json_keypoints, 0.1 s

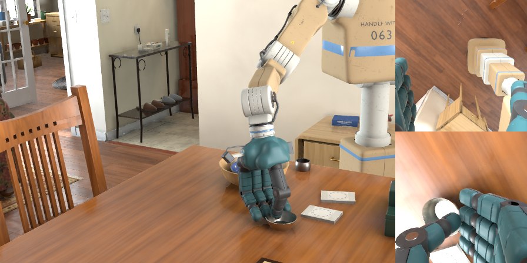R 619 -614 34, 25 6 -97, -94 -20 -26, 0, tips 0 -13 180, 43 8 183, 14 8 183, -14 8 183, -43 8 183. L 284 335 434, 0 1 -100, 0 -100 -1, 156, tips 0 97 180, 43 -93 183, 14 -93 183, -14 -93 183, -43 -93 183. Camera 1868 -1067 641, -93 20 -29, 22 97 -4
{"right": {"points": [588.4, -620.7, 149.9, 628.4, -611.8, 36.7, 609.5, -615.8, 31.4], "thumb": [0.0, -13.2, 179.7], "index": [42.7, 8.3, 183.3], "middle": [14.2, 8.3, 183.3], "ring": [-14.2, 8.3, 183.3], "little": [-42.7, 8.3, 183.3]}, "left": {"points": [284.1, 334.7, 554.3, 284.0, 247.3, 433.7, 284.2, 423.7, 434.8], "thumb": [0.0, 96.6, 180.2], "index": [42.7, -93.4, 183.4], "middle": [14.2, -93.4, 183.4], "ring": [-14.2, -93.4, 183.4], "little": [-42.7, -93.4, 183.4]}}

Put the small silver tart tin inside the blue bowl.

{"right": {"points": [587.2, -620.5, 161.1, 627.5, -612.0, 47.9, 608.6, -616.2, 42.7], "thumb": [0.0, -3.5, 175.3], "index": [42.7, 3.7, 181.5], "middle": [14.2, 3.5, 181.4], "ring": [-14.2, 3.5, 181.4], "little": [-42.7, 3.7, 181.5]}}
